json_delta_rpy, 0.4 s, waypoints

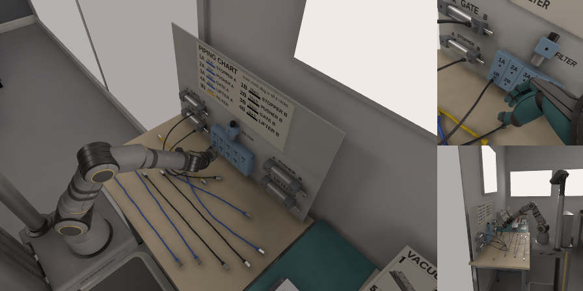R 553 -27 112, 7 33 -94, 100 -2 6, 21, tips 12 22 105, 18 56 105, 4 56 105. Base. Camera 106 -616 1058, 43 49 -75, 76 -65 1

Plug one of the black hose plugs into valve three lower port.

{"arm": {"position": {"x": 11.5, "y": -18.7, "z": -22.1}, "rotation": {"roll": -11.0, "pitch": -6.0, "yaw": 28.4}, "grip": 0.27, "thumb": {"thumb_x": 0.2, "thumb_y": 0.0, "thumb_z": 0.1}, "index": {"index_x": 0.0, "index_y": -0.1, "index_z": 0.0}, "middle": {"middle_x": 0.0, "middle_y": -0.1, "middle_z": 0.0}}, "base": {"forward": 0.1, "left": -0.1, "turn_left": 0.0}}
